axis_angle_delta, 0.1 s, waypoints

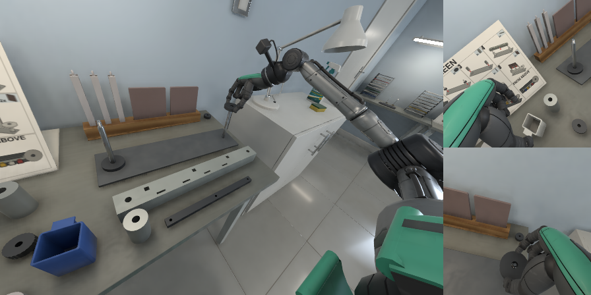R 613 -396 159, 5 37 -93, 99 -14 0, 29, tips 15 16 124, 15 77 125, 6 45 63, -10 43 56, -22 42 51. L 500 221 192, -2 -14 -99, -99 17 -1, 43, tips 15 -7 124, 15 -87 125, 6 -43 74, -10 -41 66, -21 -39 60. Base. Head -35 22. Camera 239 -53 366, 57 -53 -63, -53 -82 21

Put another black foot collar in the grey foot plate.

right position: 0.0 0.0 -0.3; rotation: -0.47 -0.35 0.81 0.5; gripper: 1.4; thumb: 0.1 1.2 -0.1; index: 0.1 -1.3 -0.2; middle: 0.0 0.0 0.0; ring: 0.0 0.0 0.0; little: 0.1 -0.1 0.1
left position: 0.0 -0.1 0.0; gripper: 4.3; thumb: 0.1 -0.1 0.0; index: 0.0 0.0 0.0; middle: 0.0 0.1 0.0; little: 0.0 0.0 -0.1
head: 0.2 0.0
